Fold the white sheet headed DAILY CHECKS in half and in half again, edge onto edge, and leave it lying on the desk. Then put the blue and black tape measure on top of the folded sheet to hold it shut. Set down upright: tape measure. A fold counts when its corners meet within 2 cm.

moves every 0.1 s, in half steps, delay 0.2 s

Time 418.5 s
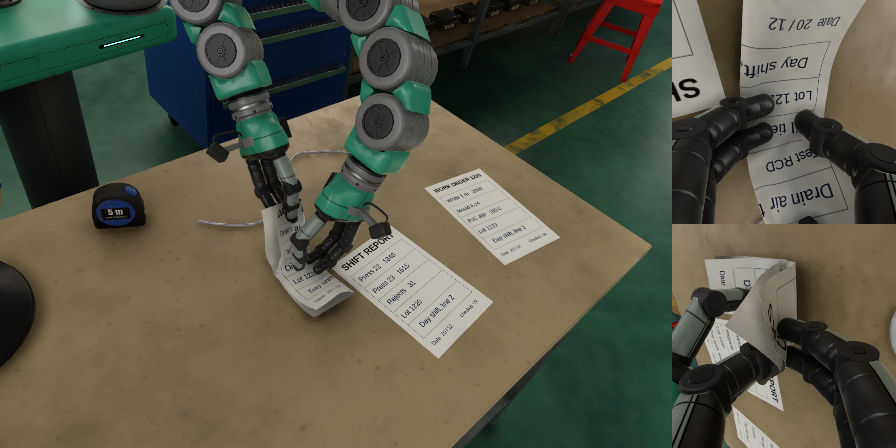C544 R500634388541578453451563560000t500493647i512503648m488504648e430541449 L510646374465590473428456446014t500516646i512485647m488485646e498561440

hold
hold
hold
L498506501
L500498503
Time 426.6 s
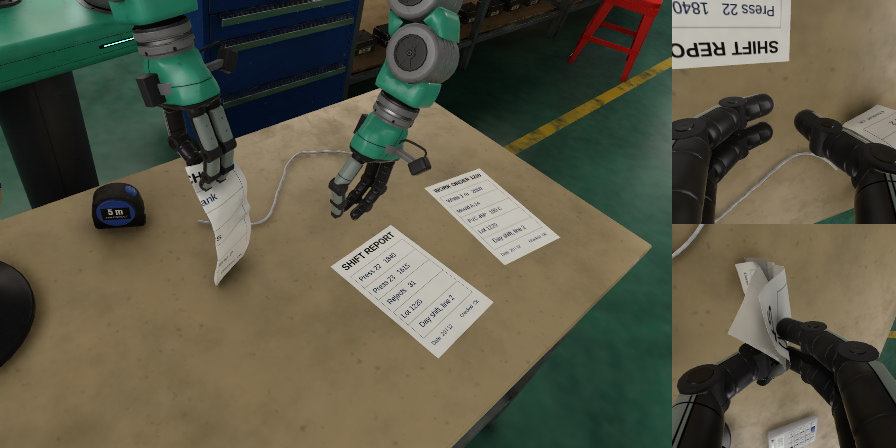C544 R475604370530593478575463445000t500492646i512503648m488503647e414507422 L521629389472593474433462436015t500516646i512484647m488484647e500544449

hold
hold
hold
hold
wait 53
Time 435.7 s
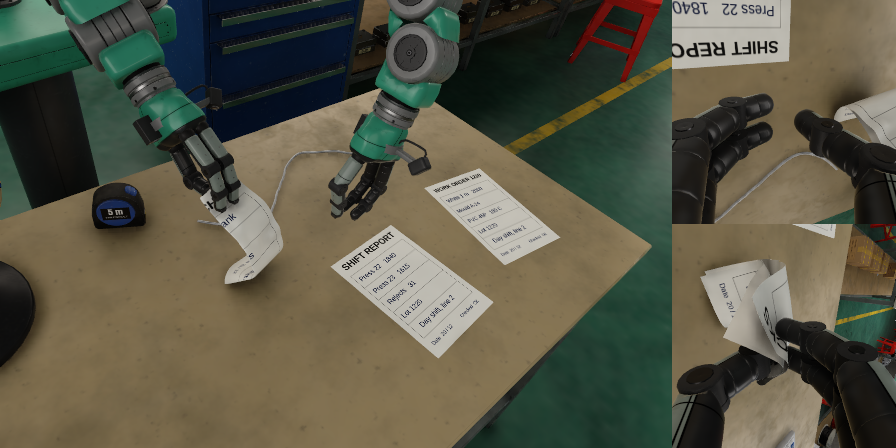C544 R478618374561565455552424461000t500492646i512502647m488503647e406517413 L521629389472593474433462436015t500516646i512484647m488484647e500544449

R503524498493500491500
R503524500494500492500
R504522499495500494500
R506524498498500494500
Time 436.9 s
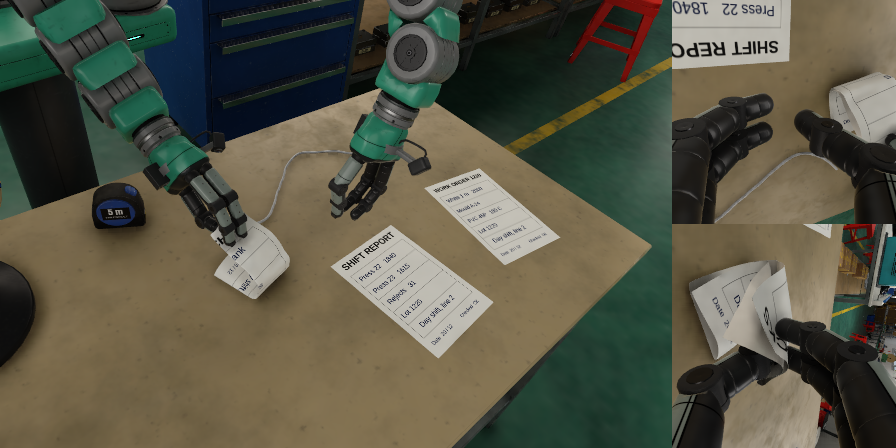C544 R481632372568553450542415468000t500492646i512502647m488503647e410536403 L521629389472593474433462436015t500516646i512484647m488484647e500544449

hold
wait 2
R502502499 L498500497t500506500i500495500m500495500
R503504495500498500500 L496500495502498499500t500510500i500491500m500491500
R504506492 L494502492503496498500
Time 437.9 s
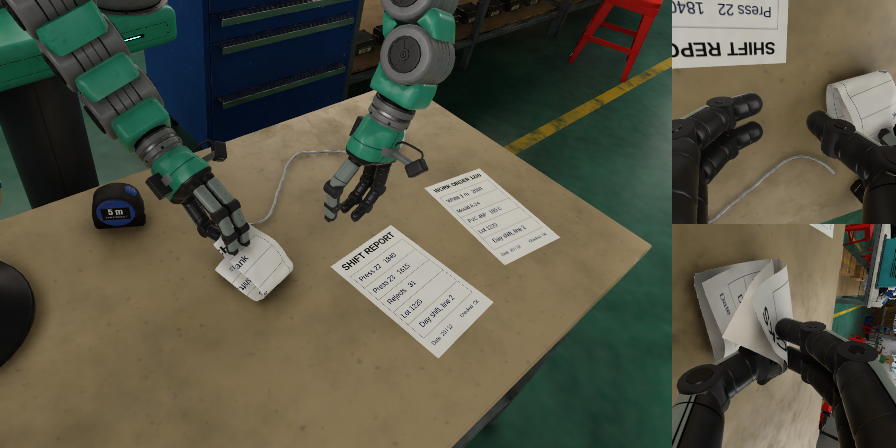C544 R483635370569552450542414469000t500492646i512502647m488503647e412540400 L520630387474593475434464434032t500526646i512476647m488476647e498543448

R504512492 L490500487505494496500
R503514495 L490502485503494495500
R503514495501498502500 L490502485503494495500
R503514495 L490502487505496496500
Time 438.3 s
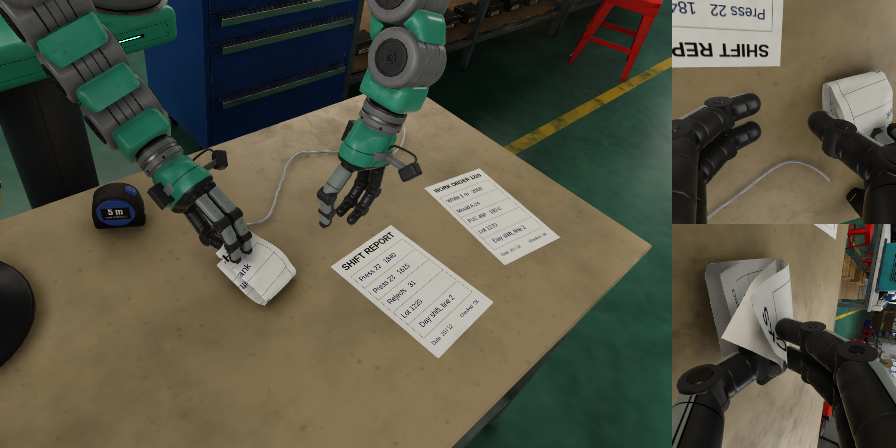C544 R484637368570552451542414470000t500492646i512502647m488503647e412542398 L518630384478595477435468431033t500526646i512475647m488476647e494542445

R502512493e500512490 L490500487505496496500
R501512494e500512490 L491502489502496496500
R502510496e502510493 L493502491502496496500
R503510498501500502500e503508498 L494500492503496498500
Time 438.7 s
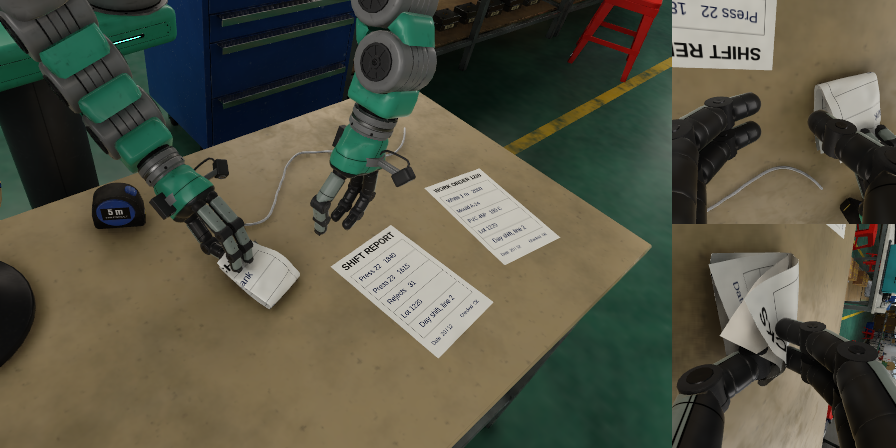C544 R484640367570553452543415469000t500492646i512502647m488503647e413545396 L517630381482596479437473428033t500526646i512475647m488475647e491542442

R502508499 L495500494
L498500497502498499500
hold
hold
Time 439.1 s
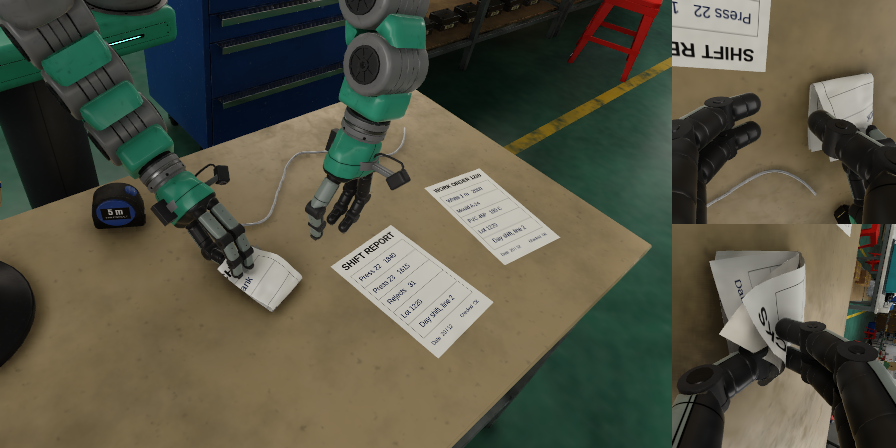C544 R484642367570553452544415469000t500492646i512502647m488503647e413546395 L515631380484597480438475426033t500526646i512475647m488475647e489542440

hold
hold
L498500494500502497500
L493500488503502495500
L489500483505502493500
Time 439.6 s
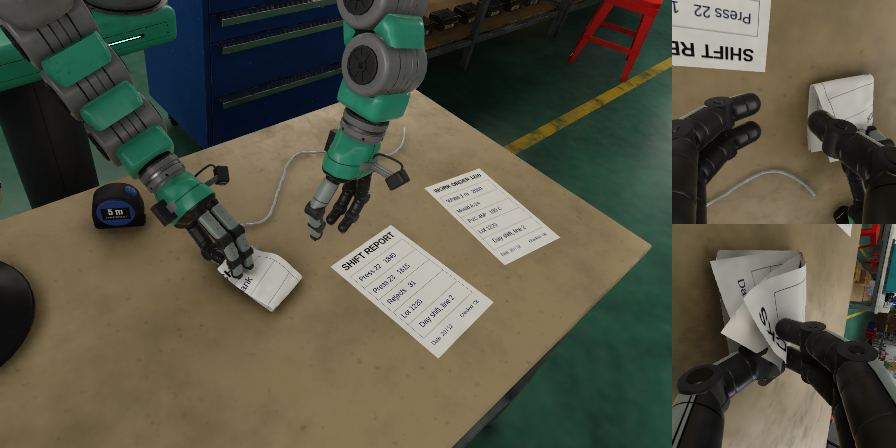C544 R484642367570553452543415469000t500492646i512502647m488503647e413546395 L515631380485597481438475425033t500526646i512475647m488475647e489541440

L488502482504502492500
L487504480505502491500
L487504480507502489500
L484506477507504489500
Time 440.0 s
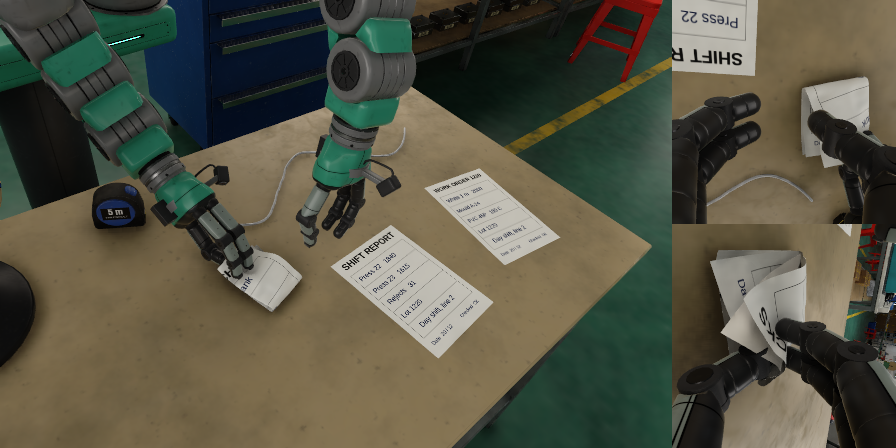C544 R484642367570553452543415469000t500492646i512502647m488503647e413546395 L513631376489598483436480426033t500526646i512475647m488475647e485542436

L481506477508504488500
L480508475507504487500
L482508474507504487500
L483510475507502487500
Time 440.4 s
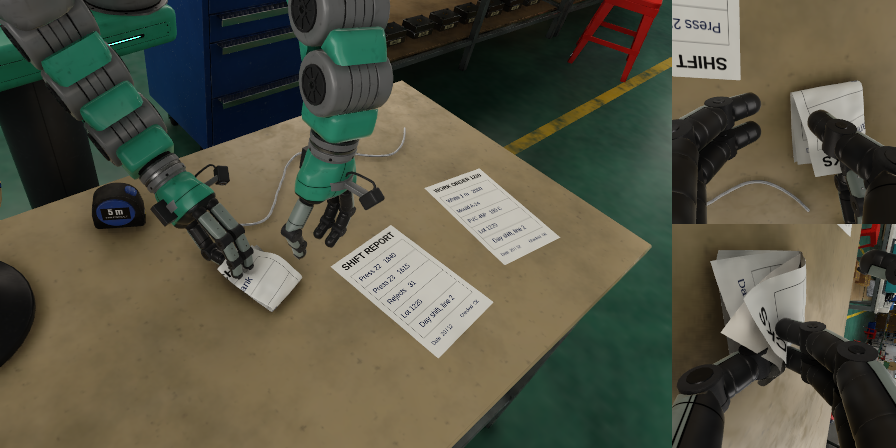C544 R484642367570553452543415469000t500492646i512502647m488503647e413546395 L510632372497599489433490426033t500526646i512475647m488475647e480544430

L481512477507502487500
L480512475507504489500
L480514475505504491500
L477524477
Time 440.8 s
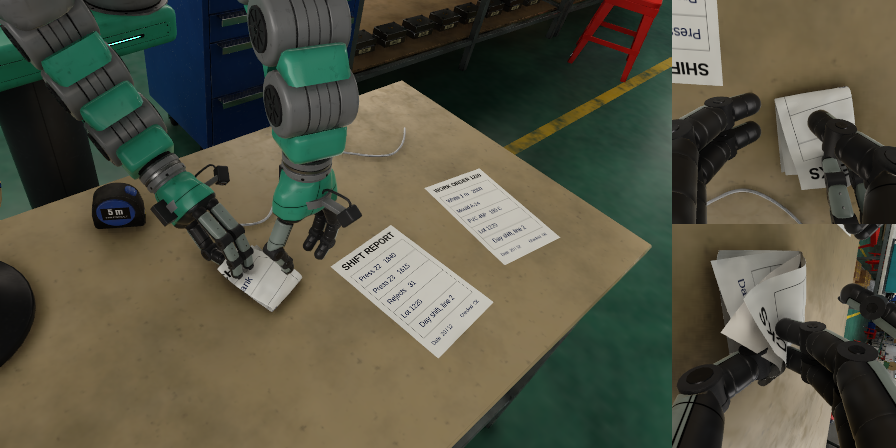C544 R484642367570553452543415469000t500492646i512502647m488503647e413546395 L506634366507600495431502428033t500526646i512475647m488475647e473548424

L478530482
L487530487
L495528494
L500528497
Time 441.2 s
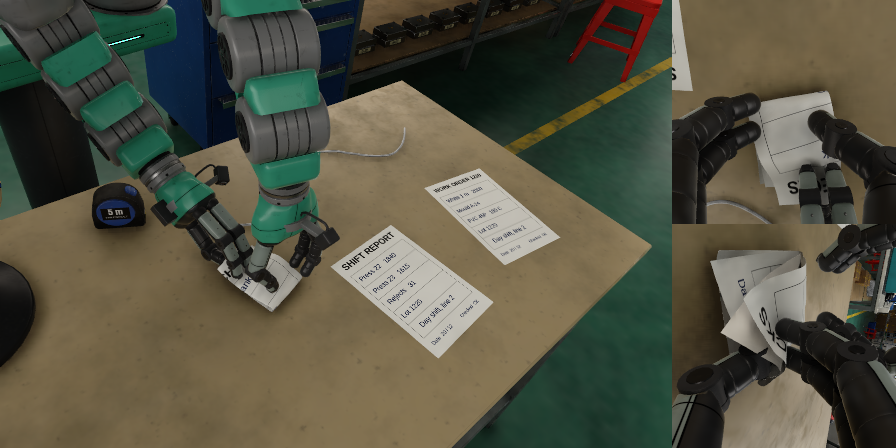C544 R484642367570553452543415469000t500492646i512502647m488503647e413546395 L502640362510599497430505429033t500526646i512475647m488475647e469554419

L502528499
L502524496e507524499
L503518495
R500500500 L505512496
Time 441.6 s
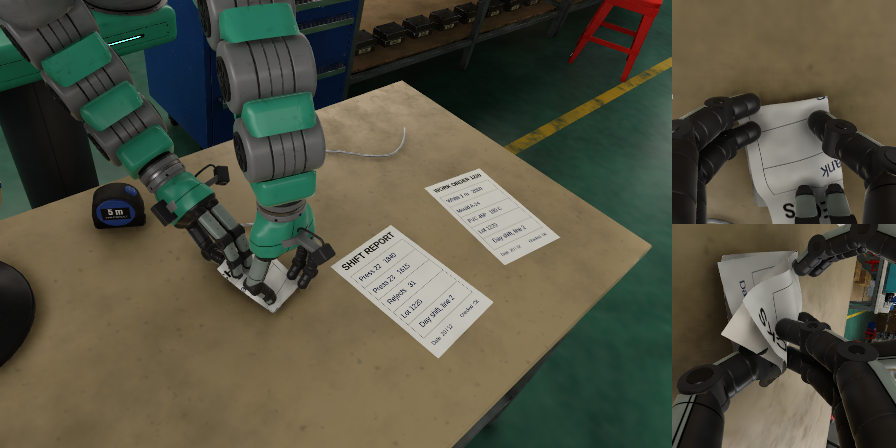C544 R484642367570553452543415469000t500492646i512502647m488503647e413546395 L501645361510599497430505429033t500526645i512475647m488476647e469558418

hold
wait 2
R500500500 Lt500502501
Lm500499500
hold
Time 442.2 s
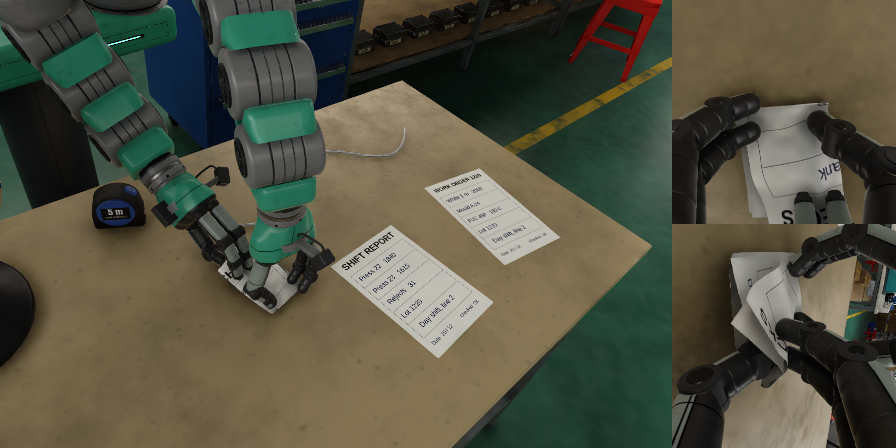C544 R485643366570553452543415469000t500492646i512502647m488503647e413547395 L502646361510599497430505429033t500525645i512475647m488475647e470560418

hold
R500500500 Lt500502501
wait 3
Lt500503501
Rt500512495i500492496m500492496
Rt500504497i500501498m500501498
Rt500495499i500509499m500509499
Rt500493499i500511499m500511499
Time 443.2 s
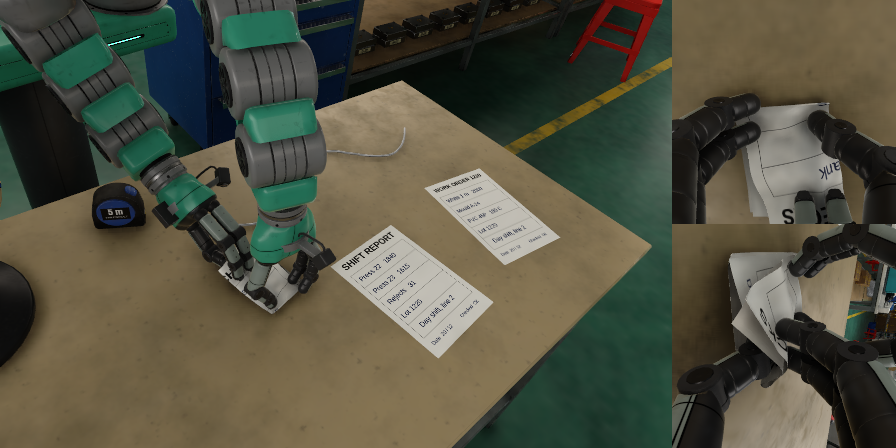C544 R485643366570553452544415469000t500492646i512502647m488503647e414547395 L502646361510599497430504429033t500525645i512475647m488475646e470560418

Rt500492500i500511500m500510500
Ri500506500m500505500
Rt500498500
hold
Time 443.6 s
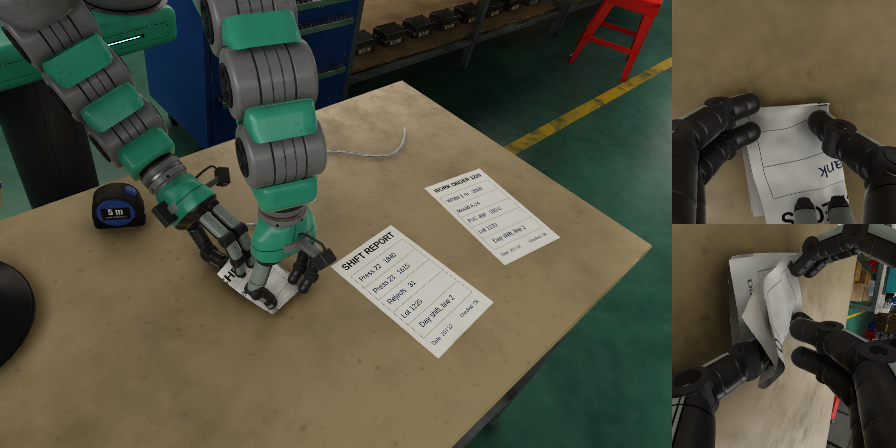C544 R485643366570553452544415469011t500485645i512513646m488513646e413547395 L502646361510599497430504429033t500526645i512475647m488475646e470560418

hold
hold
Lt500503501
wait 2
L500508500
L500512500
L500514500m500498501
hold
L501516502t500504501
hold
Lm500499500
hold
Lt500504502
hold
L500516500
hold
Lt500505502
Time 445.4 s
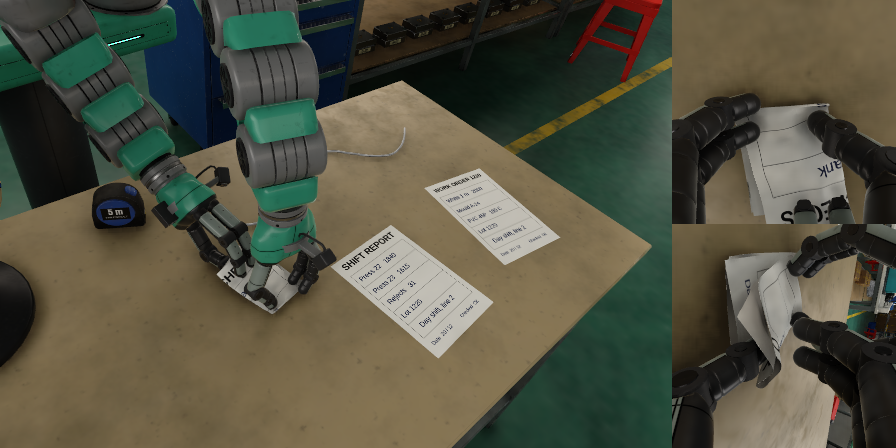C544 R485643366570553452543415469012t500485645i512514646m488514646e413547395 L502647360509599496430504429033t500525645i512475647m488475646e470560419

Lm500500501
hold
R498500501
R494498505 Lt500506502
R489498506500500503500
R487496510501500504500
R486496511502500506500
R484496512502500506500 Lt500506503
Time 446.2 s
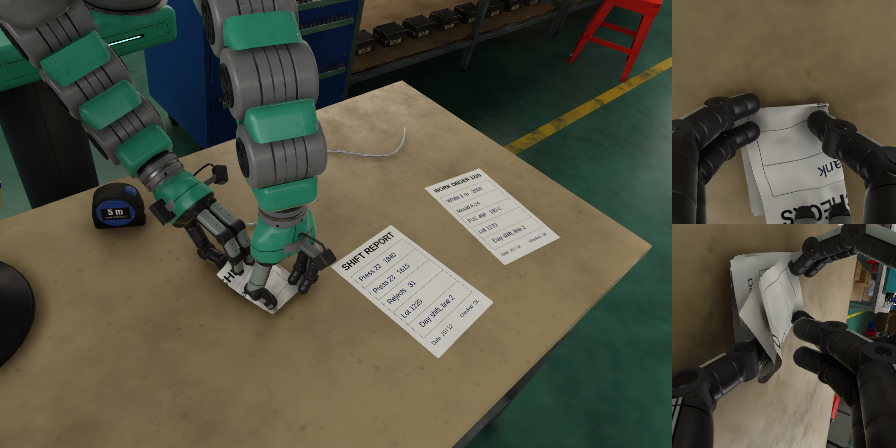C544 R484642367569554452544416469012t500485645i512514646m488514646e413546395 L502647360509599496430504429033t500525645i512475647m488475647e470560419

R484496512504500505500
R480496513505500506500 Lm500500499
R478494515506500508500
R480492513505500509500 Lt500507502
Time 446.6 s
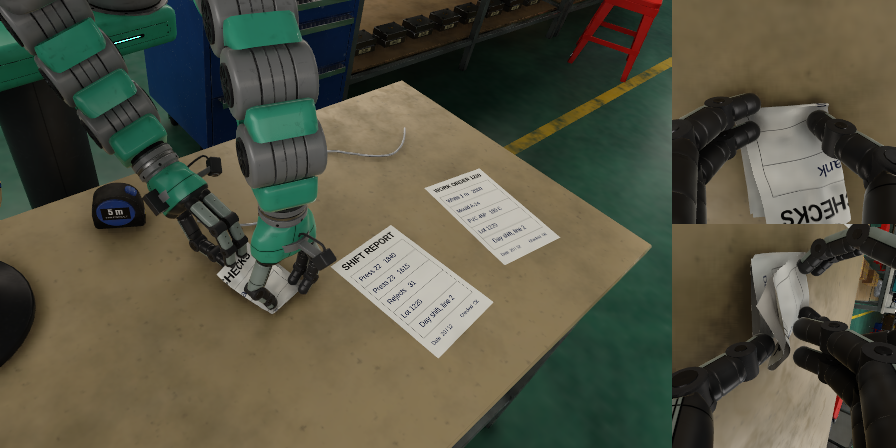C544 R480641370568557453547418468012t500484645i512514646m488514646e412542397 L502647360509599496430504429033t500525646i512475647m488475647e470560419

R482490512506500511500
R483486511507500509500 L501516502
R486484508507500509500 Lm500500501
R488484507507502509500 Lt500507502
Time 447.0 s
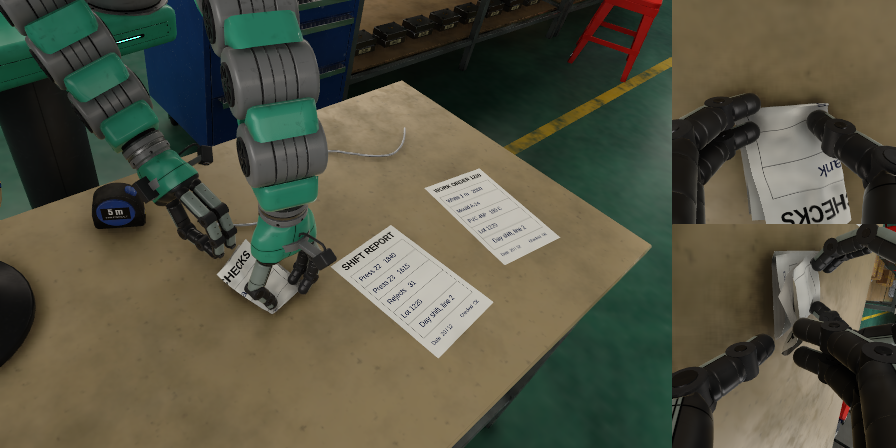C544 R476640373564563456552422465013t500484645i512514646m488514646e410537400 L502647360509600496430503429033t500525646i512475647m488475646e471560419

R488484507509502508500
R488484507510502510500
R491482505509502511500
R492482506507502509500t500501500
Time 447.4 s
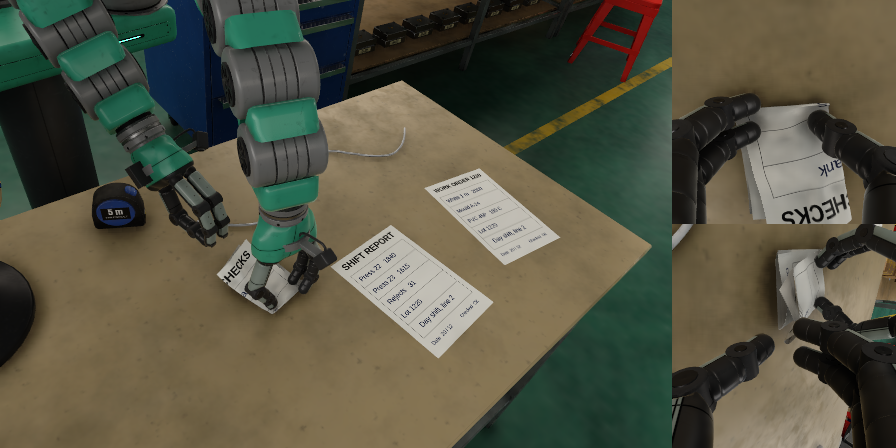C544 R473636375559569459556428460013t500484645i512514646m488514646e408529404 L502647361509600496430503429033t500526646i512475647m488475647e471560419

R491480505507502509500
R491482505510502510500 Lm500499500
R492480503509502508500 Lt500507501
R492482503509504508500
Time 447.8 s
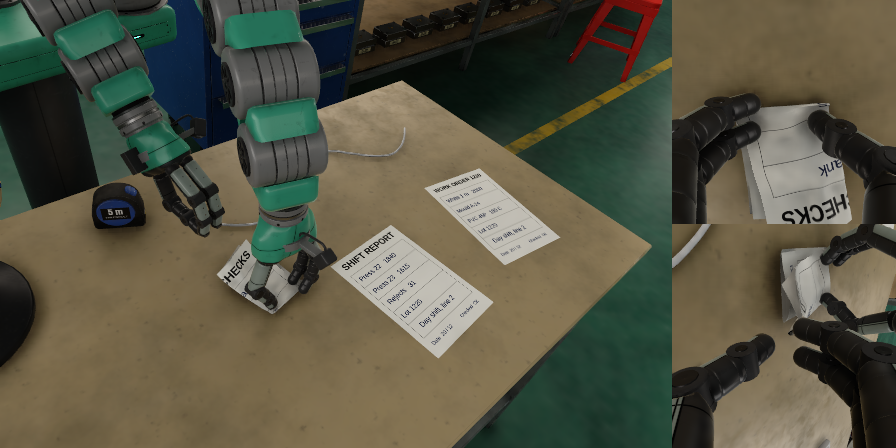C544 R470633376554575462560434455012t500485645i512515646m488514646e408522409 L502647361509600496430504429033t500526646i512475647m488476647e471560419

R491482502509504508500
R493482501508504507500m500500501
R494484502508504507500
R494484502508502507500 L500516500t500506502
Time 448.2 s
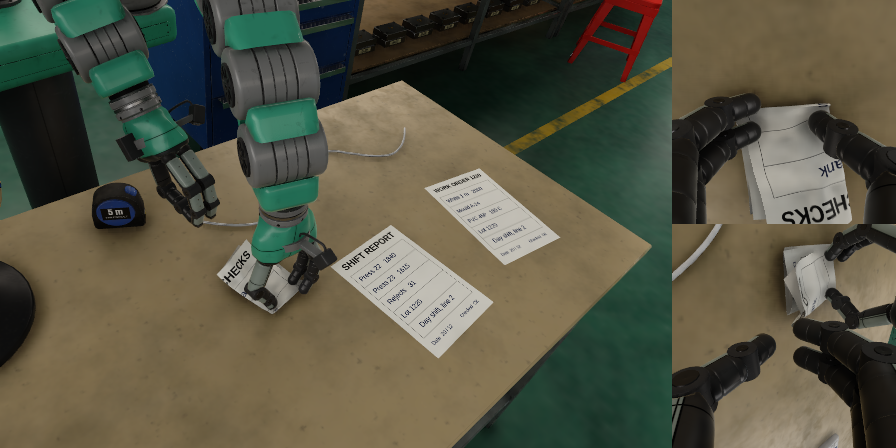C544 R468629377548581466563441449012t500485645i512515646m488514646e408517414 L502647361509600496430504429034t500526645i512475647m488476646e471560419

R492486503508502507500
R496486501506504508500 Lm500498500
R497486502506502508500
R497486500507502505500
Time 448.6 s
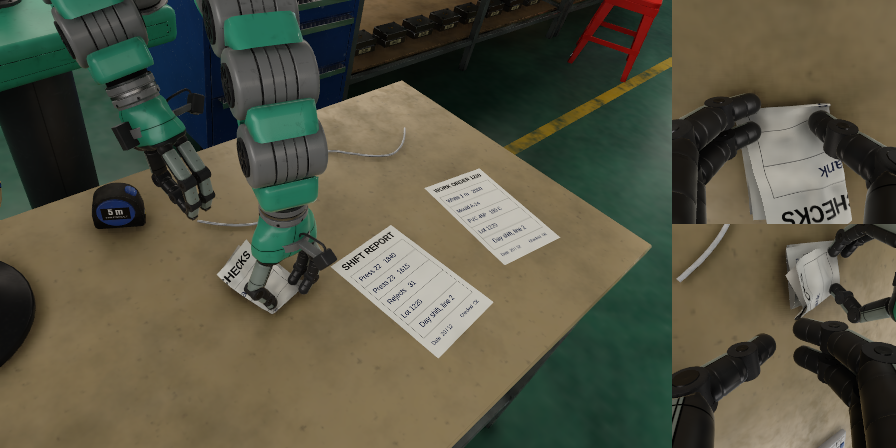C544 R467625378544584469564446445012t500485645i512515646m488514647e408513418 L502647361509599496430504429033t500526645i512475647m488476646e470560419

R496490501505502503500 Lt500505503
R497492500502502503500
R497494500502502503500
Lm500499501
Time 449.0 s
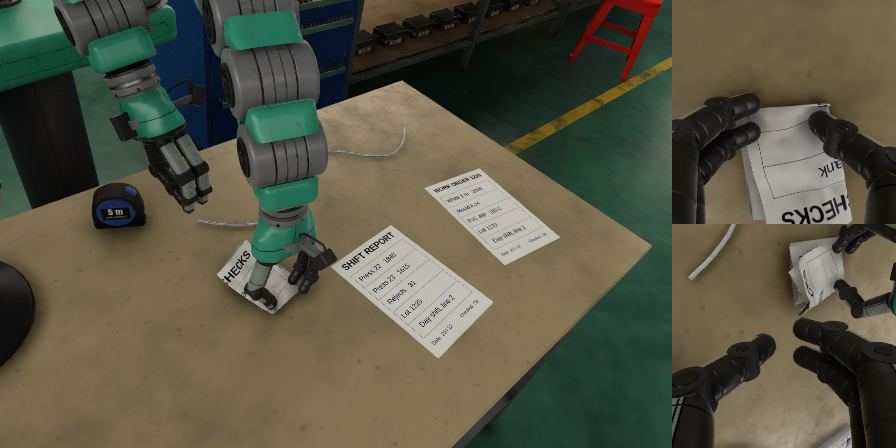C544 R466623378540587472565451442012t500485645i512515646m488514647e409511422 L502647361509600496430504429033t500526645i512475647m488475646e471560419

R498500501
R500500500501500502500 Lt500506502
R500500500
hold
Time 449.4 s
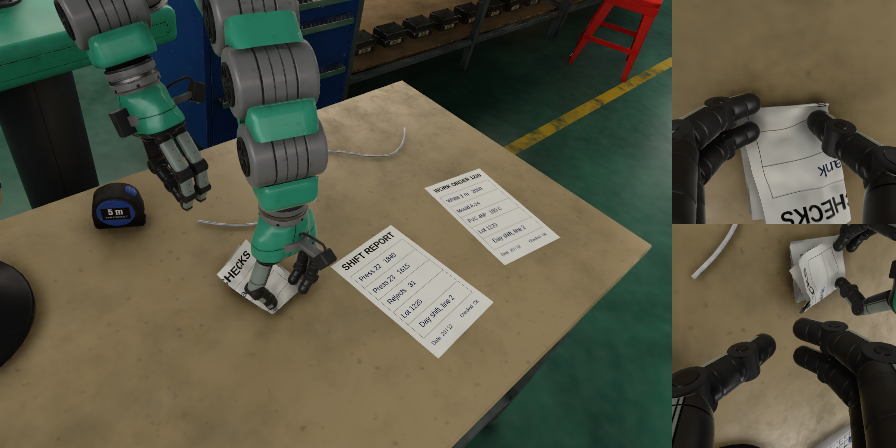C544 R465622378539588473565453441012t500485645i512515646m488514647e409511423 L502647360509600496430503429033t500525646i512475647m488475647e471560419

R502502499
R505502496499498498500
R509502493498498497500
R514504492496498495500
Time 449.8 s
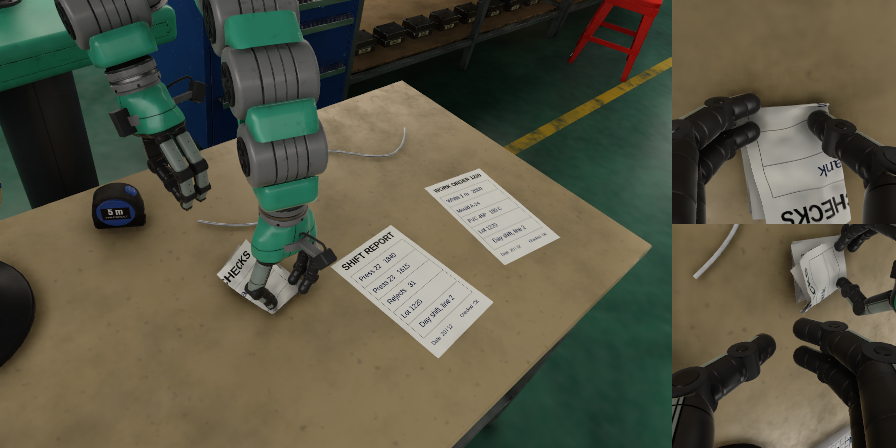C544 R465622378538588473565454440012t500485645i512515646m488514647e409511423 L502647360509600496430503429033t500525646i512475647m488475647e471560419

R514506492496498495500 Lt500506501
R515508490495498497500
R517510486493498495500
R520510484493496495500 Lt500505502
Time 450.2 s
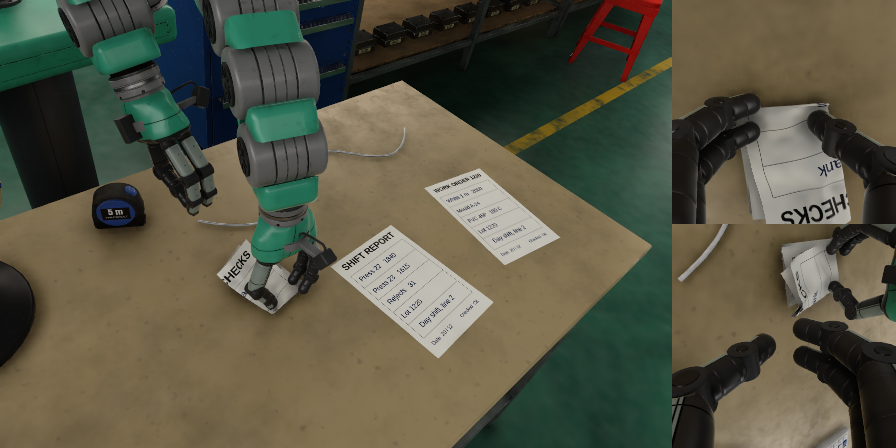C544 R468623377541587472565451442012t500485645i512515646m488514647e410512421 L502647360509600496430503429033t500526645i512475647m488475647e471560419

R520510484492496493500
R520514487492496493500
R521516488492496493500
R520516487492496493500
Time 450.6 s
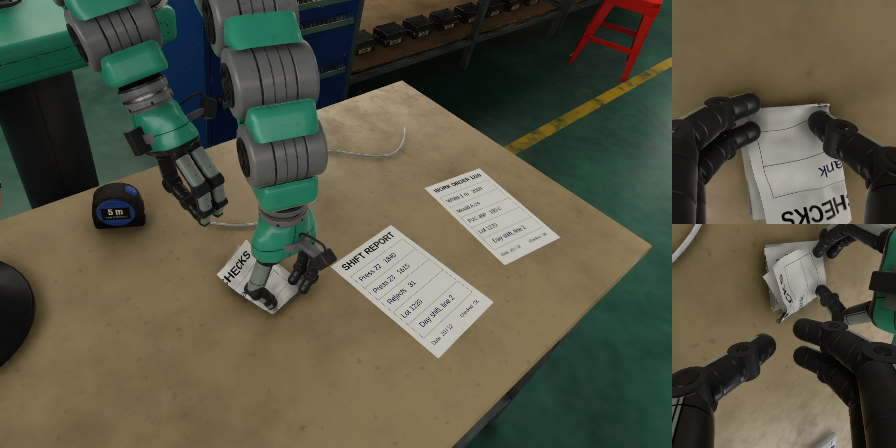C544 R471624374544584469565447446012t500485645i512515646m488514647e412515417 L502647361509599496430504429033t500526645i512475647m488475647e470560419

R518516488492496493500
R519516485491496492500
R522518485494498492500
R522520485494498492500
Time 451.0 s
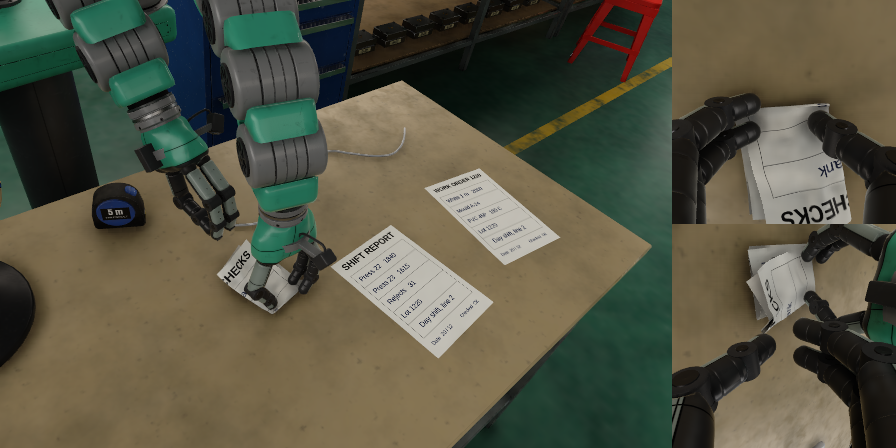C544 R476628370549580466564440451012t500485645i512515646m488514647e413519412 L502647360509599496430504429033t500526645i512475647m488475647e470560419

R520522484492498493500
R516524488492498493500
R515522490492498493500e499532467 Lt500504502
R511522494495498494500e498528471
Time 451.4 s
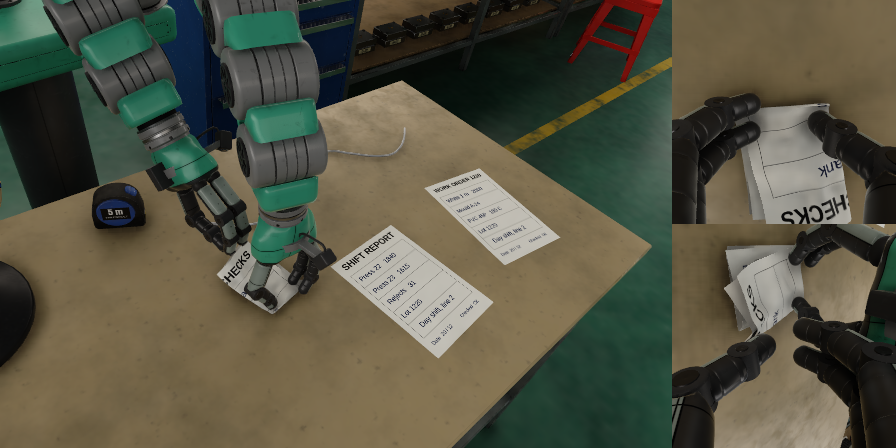C544 R481631368553576463562435455012t500485645i512515646m488514647e415525407 L502647360509599496430504429033t500526645i512475647m488475647e470560419

R506524495e502526480
R506524498
R506524501
R503524500
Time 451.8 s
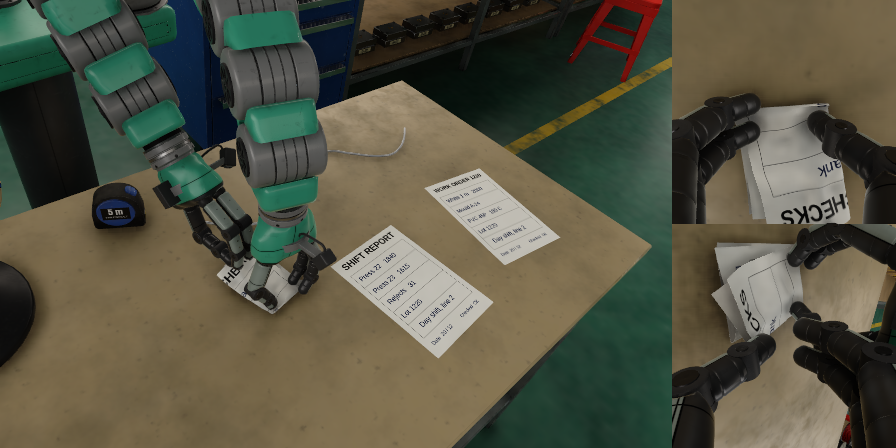C544 R483636365556572461560431459012t500485645i512515646m488514647e416531402 L502647360509599496430504429033t500525645i512475647m488475647e470560419

R503522500
R503518500
R503514500
Rt500499501 Lt500505503
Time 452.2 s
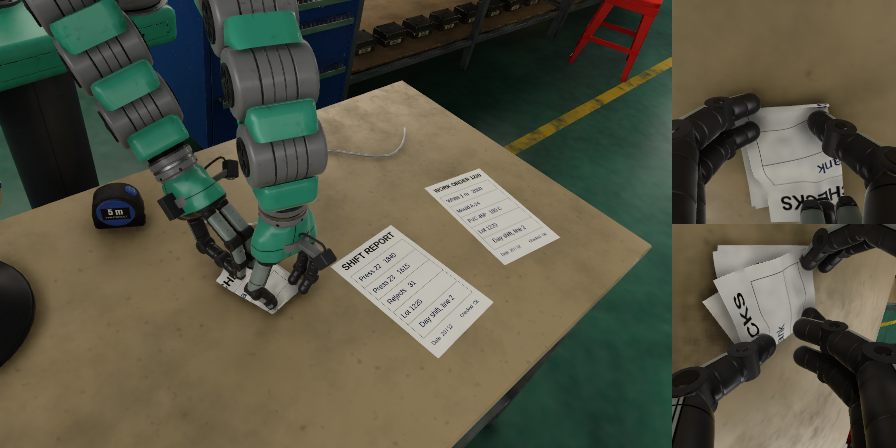C544 R484642365557572461560431459012t500486645i512515646m488514647e417535400 L502647360509599496430504429033t500525645i512475647m488475647e470560419

hold
hold
Lt500505502m500500499
Rt500499500 Lm500500499
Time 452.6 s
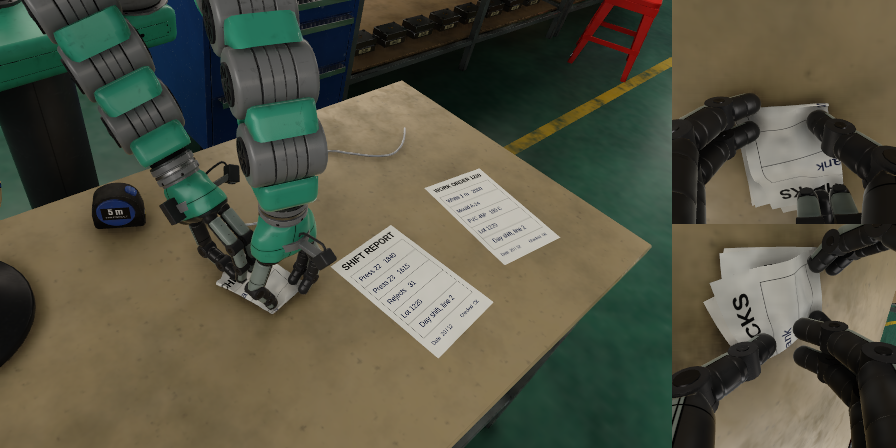C544 R485643366557572461560431459012t500485646i512515646m488514647e418536399 L502646360509600496430503429033t500525646i512475647m488475647e470560419

R500502500
Rt500498500
L501516502t500505501m500500501
hold
R500502500 Lt500505501
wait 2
R501502502
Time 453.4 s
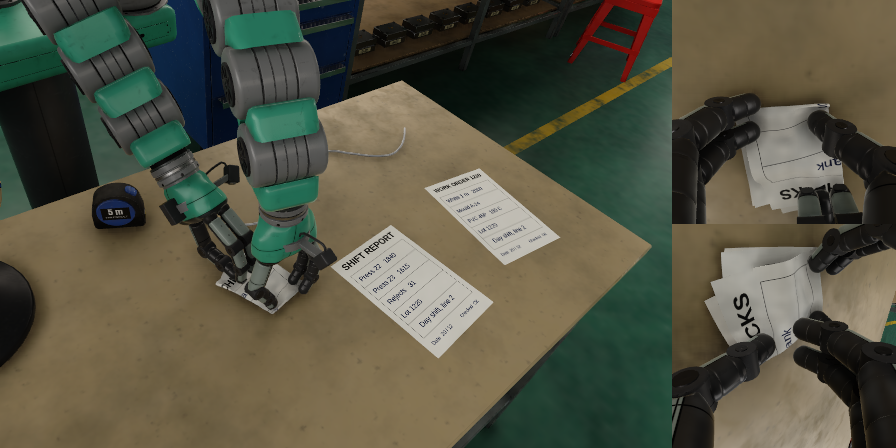C544 R485644366557572461559431459012t500485645i512515646m488514647e418536399 L502647361509600496430504429033t500526645i512475647m488475647e471560419

R502502503
R504502505 L500516500
R504500505t500498501
R504502505
R505502506
